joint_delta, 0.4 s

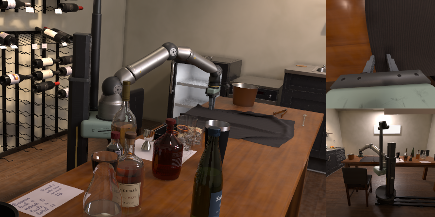R joints -28 54 -3 60 3 66 56, 643 299 776, 0 0 -100, -52 -86 0, 35. Torso joints 370. Base. Camera 69 -2072 1331, 11 97 -24, 99 -10 8

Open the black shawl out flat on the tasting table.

R500501499498501501503465 B500500500
